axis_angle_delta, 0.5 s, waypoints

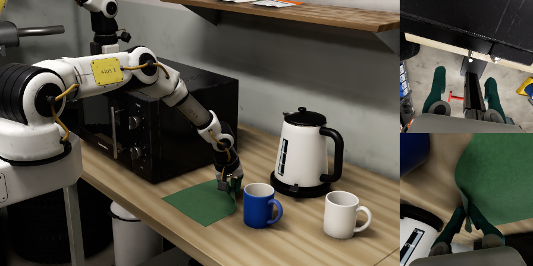R 626 -122 898, 34 9 -94, -77 60 -22, 2. L 467 255 1184, 0 0 -100, 0 -100 0, 72. Camera -245 -1017 1552, 60 71 -36, 77 -64 0

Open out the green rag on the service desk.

right position: 0.0 0.0 0.0; gripper: 0.0
left position: 0.0 0.0 0.0; rotation: 0.48 -0.87 -0.06 0.1
